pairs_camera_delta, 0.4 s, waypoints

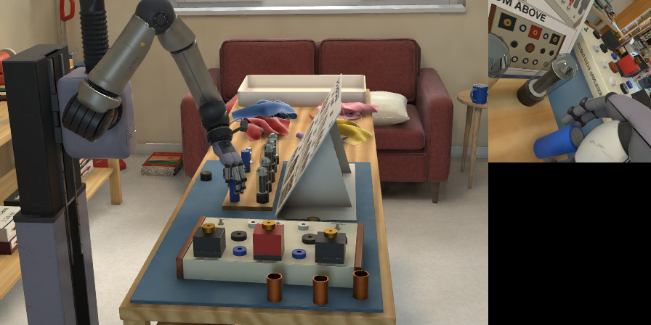R -24 59 1915, 3 95 32, 39 28 -88, 42, tips 12 12 104, 20 67 105, 5 66 105, -9 34 55. Base. Camera 718, -3 -95 -31

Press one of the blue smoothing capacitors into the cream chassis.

grip=-22 thumb thumb_x=+1 thumb_y=+11 thumb_z=+0 index index_x=+0 index_y=-10 index_z=+0 middle middle_x=+0 middle_y=-10 middle_z=+0 ring ring_x=+0 ring_y=+0 ring_z=+0 | base forward=+0 left=+0 turn_left=+0.0
